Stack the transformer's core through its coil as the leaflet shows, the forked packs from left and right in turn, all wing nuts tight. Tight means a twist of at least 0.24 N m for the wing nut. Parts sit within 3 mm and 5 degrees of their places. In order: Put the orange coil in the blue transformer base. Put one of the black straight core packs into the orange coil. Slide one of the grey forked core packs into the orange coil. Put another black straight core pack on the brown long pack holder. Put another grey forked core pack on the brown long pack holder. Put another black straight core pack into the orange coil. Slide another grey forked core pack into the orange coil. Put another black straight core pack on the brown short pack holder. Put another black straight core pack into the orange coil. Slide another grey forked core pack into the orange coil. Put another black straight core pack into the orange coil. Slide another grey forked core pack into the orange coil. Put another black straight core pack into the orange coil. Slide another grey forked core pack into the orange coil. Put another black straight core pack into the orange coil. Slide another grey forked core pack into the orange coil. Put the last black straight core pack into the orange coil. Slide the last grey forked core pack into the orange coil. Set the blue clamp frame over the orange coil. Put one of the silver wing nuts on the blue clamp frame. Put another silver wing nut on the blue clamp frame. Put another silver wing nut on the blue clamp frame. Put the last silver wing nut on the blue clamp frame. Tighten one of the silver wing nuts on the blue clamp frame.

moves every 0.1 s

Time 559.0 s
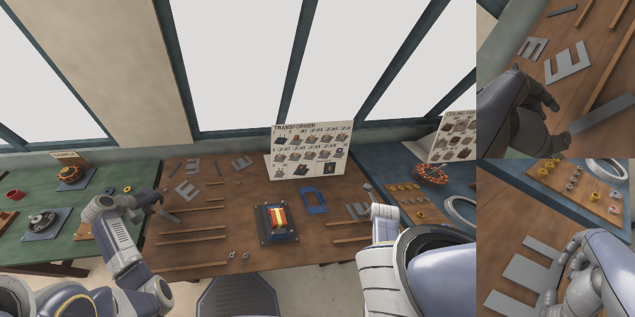C549 R650681322496597522599502512021t517522607i517572607m506544574r490540566l479539560e585627238 L414668326500600500457500410018t515476624i515430626m506457574r490460566l479460559e447635248

R497500509
R498500509
R498500508
R498500507
R498502506
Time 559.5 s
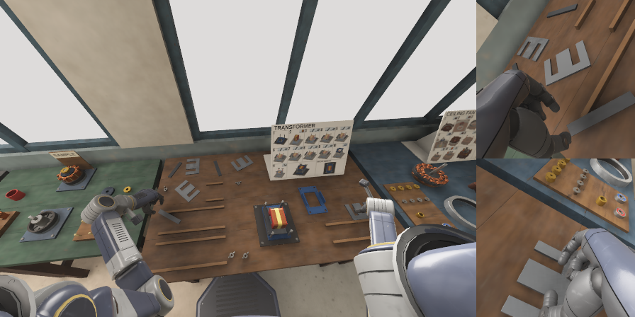C549 R649680326496597522599502512023t517521607i517573607m506544574r490540566l479539560e588626241 L414668326500600500457500410018t515476624i515430626m506457574r490460566l479460559e447635248

R498504503
R499504501
R500503500
R500502499
hold
